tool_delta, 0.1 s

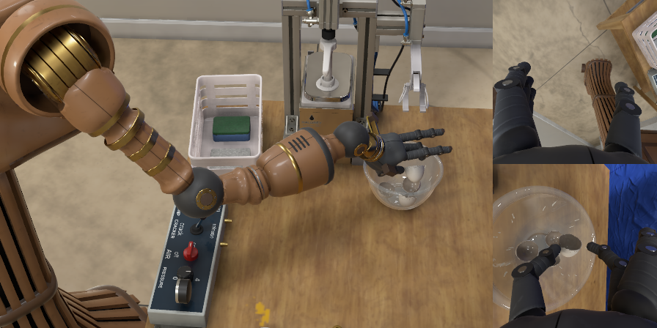R 300 1306 1336, 63 68 38, 74 -67 -3, 42, tips 0 -32 145, 23 95 135, 0 27 147, -23 95 135. L -451 973 1841, 0 100 0, 61 0 -79, 126, tips 0 76 145, 23 -74 147, 0 -74 147, -23 -74 147. Camera 2197, -4 69 72, 100 5 0

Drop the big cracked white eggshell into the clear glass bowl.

R494508484500500500519t500488500i500503497m500514500r500504497 L500500500
